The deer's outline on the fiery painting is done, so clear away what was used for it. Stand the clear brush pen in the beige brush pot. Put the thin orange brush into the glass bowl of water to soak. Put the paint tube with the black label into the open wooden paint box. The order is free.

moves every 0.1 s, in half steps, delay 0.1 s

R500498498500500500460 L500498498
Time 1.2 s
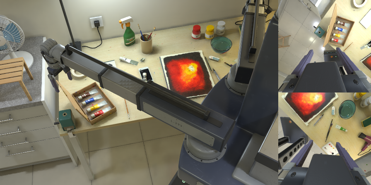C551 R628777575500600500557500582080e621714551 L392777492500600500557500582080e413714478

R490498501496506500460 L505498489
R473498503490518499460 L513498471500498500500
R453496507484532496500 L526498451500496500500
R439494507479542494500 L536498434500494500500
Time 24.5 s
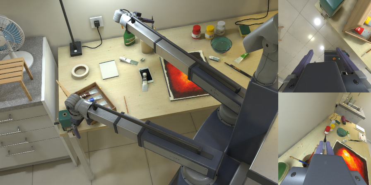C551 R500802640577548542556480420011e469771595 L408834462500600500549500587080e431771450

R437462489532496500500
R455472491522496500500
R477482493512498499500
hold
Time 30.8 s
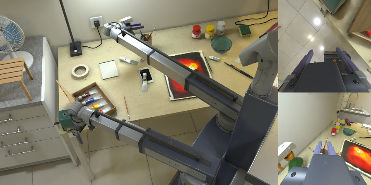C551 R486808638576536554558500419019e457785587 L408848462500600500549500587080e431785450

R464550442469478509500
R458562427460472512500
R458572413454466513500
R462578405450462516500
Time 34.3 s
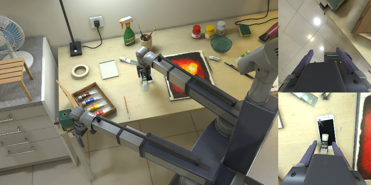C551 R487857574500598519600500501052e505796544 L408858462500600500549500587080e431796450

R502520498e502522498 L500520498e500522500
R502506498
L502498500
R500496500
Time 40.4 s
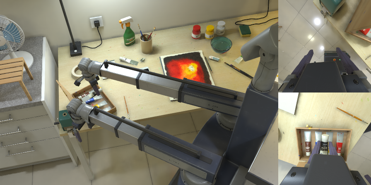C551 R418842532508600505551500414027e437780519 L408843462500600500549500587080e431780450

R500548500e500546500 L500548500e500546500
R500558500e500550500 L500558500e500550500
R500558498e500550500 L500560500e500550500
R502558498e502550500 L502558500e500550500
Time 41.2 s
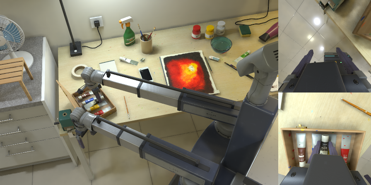C551 R418860532508600505551500414027e437797520 L408861462500600500549500587080e431797450

hold
R502496500500500500515
R500498500500500500510
hold
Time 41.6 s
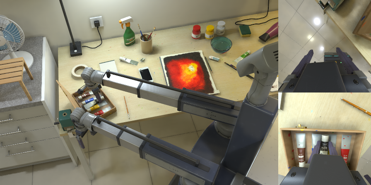C551 R418860532508600505551500414027e437798519 L408860462500600500549500587080e431798450

hold
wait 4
R502494500 L502496498
R502484500e500486500 L502484498e500486500
R502466500e500470500 L500466500e500470500
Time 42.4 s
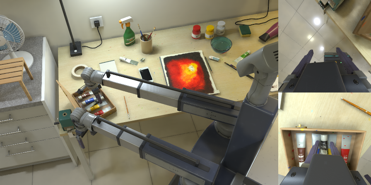C551 R418860532508600505551500414037e436798519 L408860462500600500549500587080e431798450

R502448500e498456498 L500448500e500456500
R502440498e498450498 L502440500e500450500
R502440498e498450498 L502440500e500450500
R502448500e500452500 L502448500e500452500
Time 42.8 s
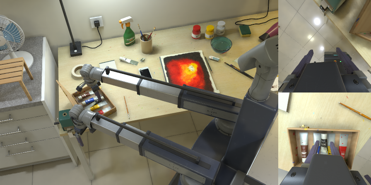C551 R418853532508600505551500414037e436790519 L408853462500600500549500587080e431790450

R500462500e500464502 L500462500e500464500
hold
hold
hold
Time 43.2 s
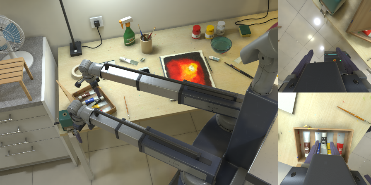C551 R418845532508600505551500414037e437783519 L408846462500600500549500587080e431783450

R502498500
hold
R504496500500498500497
R515496496498490500500
R529498491498476500500
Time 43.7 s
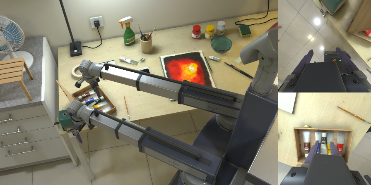C551 R418846532508600505552500415037e437783519 L408846462500600500549500587080e431783450

R548498485496460502500
R562498483494448501500
R573498480494440501500
R575498478494436501500
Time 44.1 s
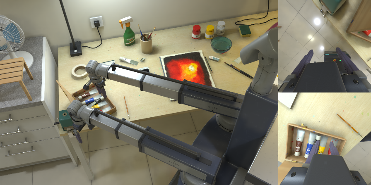C551 R428846529506600504574498432034e445783518 L408846462500600500549500587080e431783450

R577498477494434501500
R577498479494434503500
R579498479496434504500
R579498479496434504500
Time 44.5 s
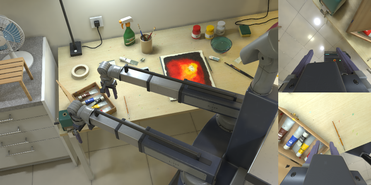C551 R443846525503600502596498471034e462783514 L408846462500600500549500587080e430783450

R571498480496440502500
R562498483498446502500
R550498486498458502500
R537498490498470502500
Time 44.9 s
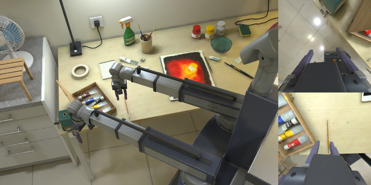C551 R456846521501600501599499510034e477783511 L408846462500600500549500587080e431783450

R519498494500484500500
R506498497500494500500
hold
hold
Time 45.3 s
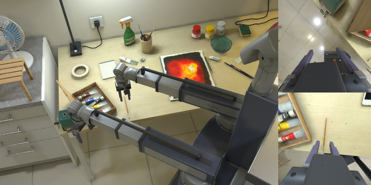C551 R459846520500600500598500520034e482783509 L408846462500600500549500587080e431783450

R502498500
hold
R502502500 L502500500
R500514500e500516500 L502514500e500516500
R500532500e500534500 L502532500e500534500
R500548500e500546500 L500548500e500546500
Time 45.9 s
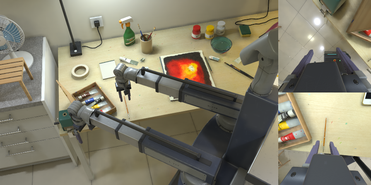C551 R459848520500600500598500520034e482784509 L408848462500600500549500587080e431784450

R502558500e500550500 L500558500e500550500
R502558500e500550500 L500558500e500550500
R502554500e500550500 L502554498e500550500
R500542500e500546500 L502542498e500546500
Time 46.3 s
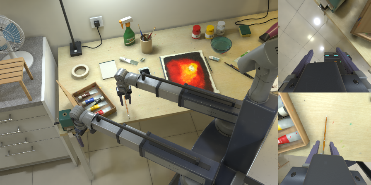C551 R459858520500600500598500520034e482794509 L408858462500600500549500587080e431794450

R500524500e500526500 L500524500e500526500
L500506500
hold
hold
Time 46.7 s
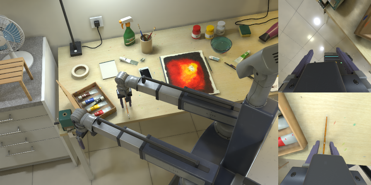C551 R459862520500600500598500520034e482800509 L408862462500600500549500587080e431800450

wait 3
R500502500 L500502500
R500504500 L500504500
R502506500 L502506500
R502506500 L502506500
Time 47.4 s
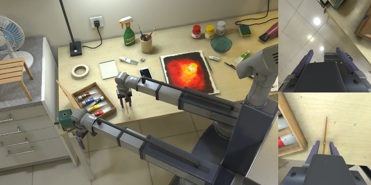C551 R459863520500600500598500520034e482800509 L408863462500600500549500587080e431800450

R502506500 L502506500
R500506500 L500506500
R500504498 L500504500
R500504498 L500504500
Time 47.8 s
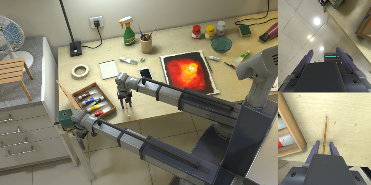C551 R459864520500600500598500520034e482802510 L408864462500600500549500587080e431802450

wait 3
R502496500500500500473
hold
hold
R500498500
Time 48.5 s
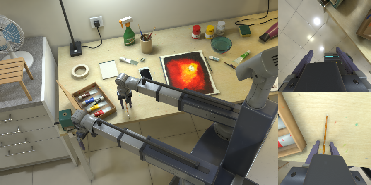C551 R459865520500600500598500520034e482802509 L408865462500600500549500587080e431802450

hold
hold
hold
hold
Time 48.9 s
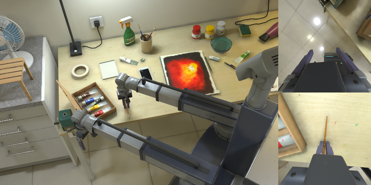C551 R459865520500600500598500520006e482802509 L408865462500600500549500587080e431802450

R502498500500500500497
hold
hold
R500498500500500500507
hold
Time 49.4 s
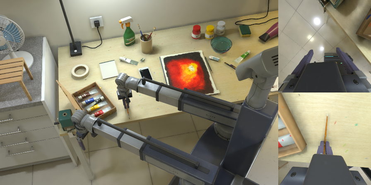C551 R460865520500600500598500520006e482802509 L408865462500600500549500587080e431802450

hold
hold
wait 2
R500494500 L502494500
R500484500e502486500 L502484500e500486500
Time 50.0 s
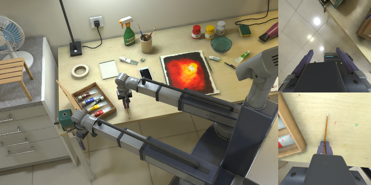C551 R459865520500600500598500520006e482802509 L408865462500600500549500587080e431802450

R502468500e502470500 L502468500e500470500
R502452500e502458498 L500452500e500458500
R502440500e502452498 L500440498e500452500
R500432500e500450500 L500432498e500450500
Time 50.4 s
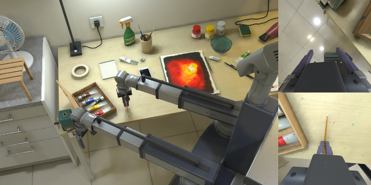C551 R459859520500600500598500520006e482797510 L408859462500600500549500587080e431797450

R500434498e500450498 L502434500e500450500
R500436498e500452498 L502436500e500452500
R502436500e502452500 L500436500e500452500
R502436500e502452500 L500436500e500452500
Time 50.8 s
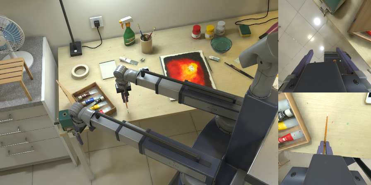C551 R459849520500600500598500520006e482787509 L409849462500600500549500587080e431787450

R502440500e502452500 L500440500e500452500
R500448500e500450500 L502448500e500450500
R500466500e500468500 L502466500e500468500
hold
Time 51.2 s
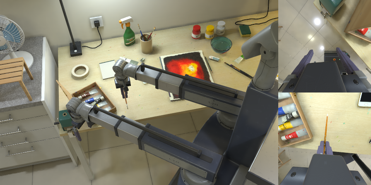C551 R459839520500600500598500520006e482777509 L408839462500600500549500587080e431777450

hold
hold
hold
R504498502
R521498514502502502500
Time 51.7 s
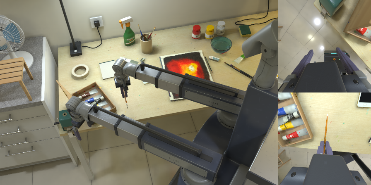C551 R459839520500600500598500520006e482776509 L408839462500600500549500587080e431776450

R541498529504506502500
R565498546504510502500
R582498560506514501500
R595498569508518501500
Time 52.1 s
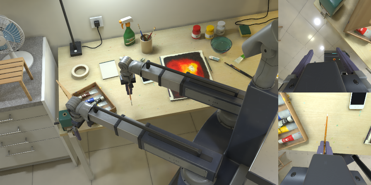C551 R468839527499600502599501516006e489776512 L408839462500600500549500587080e431776450

R600498574508520501500
R602496576508520501500
R600496576508520501500
R600496576508520501500
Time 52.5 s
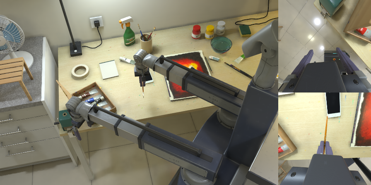C551 R487838541499600507600501503006e506776521 L408839462500600500549500587080e431776450

R600496576508520501500
R602496576508520499500
R602496574510522499500
R602496576510522497500
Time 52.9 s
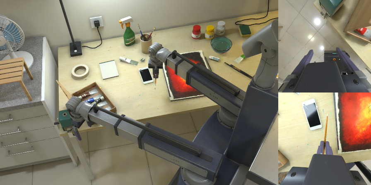C551 R507838556499599512599502489006e523776529 L409839462500600500549500587080e431776450

R600496574508522497500
R600496574508522497500
R600494576508522499500
R602494576508522497500
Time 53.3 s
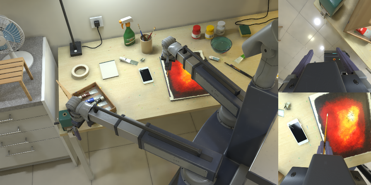C551 R527838571502598517597502474006e537776538 L409839462500600500549500587080e431776450

R602494576508520497500
R602494576508520497500
R600494576508520497500
R600494574509520495500
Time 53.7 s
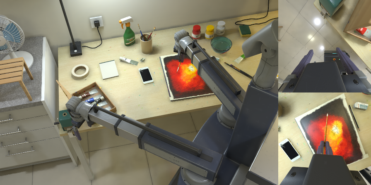C551 R547837586506597522592503461006e551776548 L409839462500600500549500587080e431776450

R600494574507520495500
R600494574507518495500
R602492576507518495500
R602492576509516495500
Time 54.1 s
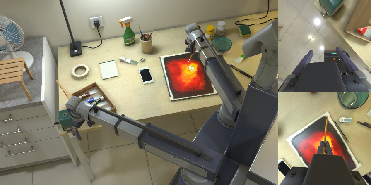C551 R566836601512596524586502450006e564776560 L409838462500600500549500587080e431776450

R600492576507516495500
R600492574507516495500
R600492574507514493500
R600492574507514493500
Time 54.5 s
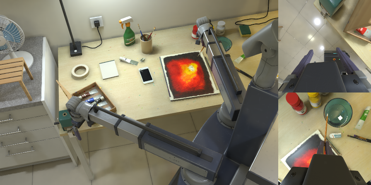C551 R586835616518595527580502441006e577776572 L409838462500600500549500587080e431776450

R600490576507512493500
R600492576505512494500
R600492574505512494500
R591492567505510494500
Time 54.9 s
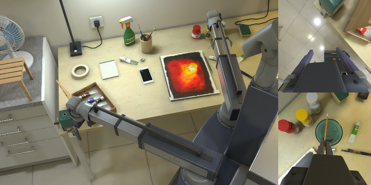C551 R606834631524593528575501434006e590776586 L409838462500600500549500587080e431776450

R580490557505508494500
R562492543505506494500
R543492531
R522494517502502498500
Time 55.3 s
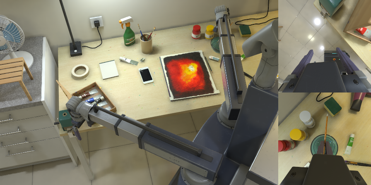C551 R621833641528591529572500430006e601776597 L409838462500600500549500587080e431776450

hold
hold
hold
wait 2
R500506498e498510502 L498508498e500510500
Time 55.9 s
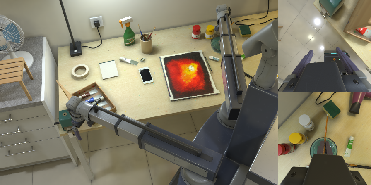C551 R622833643529591530571501430006e603776599 L409838462500600500549500587080e431776450

R500522498e500524502 L498524498e500524500
R500542500e500540504 L500542498e500540500
R498554500e501548506 L500556498e500548500
R500562500e503550508 L500564500e500550500
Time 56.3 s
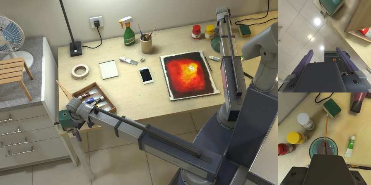C551 R623837643529591530571501430006e603780599 L409843462500600500549500587080e431780450

R500560498e503550506 L500562500e500550500
R500556498e502548502 L500560500e500548500
R498552498e496550498 L500556498e500550500
R498540500e493546495 L498546498e500546500
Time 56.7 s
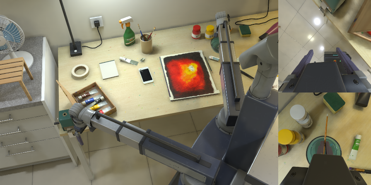C551 R623848643527592529571501430006e603790600 L409853462500600500549500587080e431790450

hold
R500504498
hold
hold
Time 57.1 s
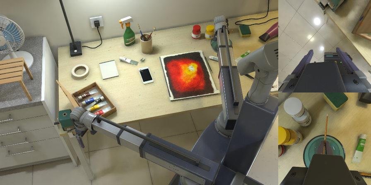C551 R622853643529591530571501430006e603796599 L408859462500600500549500587080e431796450

hold
R500498500500500500514
hold
hold
hold
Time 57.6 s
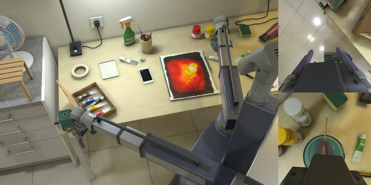C551 R622853643528591530571501430014e603796599 L408859462500600500549500587080e431796450

hold
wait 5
R496498498
hold
hold
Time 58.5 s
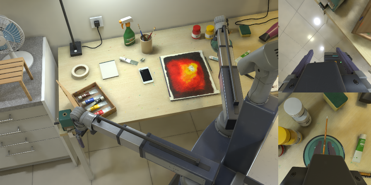C551 R622853643528591530571501430020e603796599 L408859462500600500549500587080e431796450

hold
R500496500
R500490500e498494500 L500492498e500494500
R500478498e498480500 L500480498e500480500
R500462498e498466500 L500462500e500466500
R500446498e496454498 L500448500e500454500
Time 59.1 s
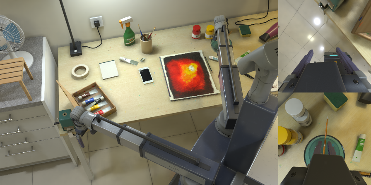C551 R622852643529591530571501430020e602795599 L409857462500600500549500587080e431795450

R500436500e494450495 L500438500e500450500
R500434498e493450493 L500436498e500450500
R500434498e494450495 L500434498e500450500
R500440498498500502500e498452500 L500438498e500452500
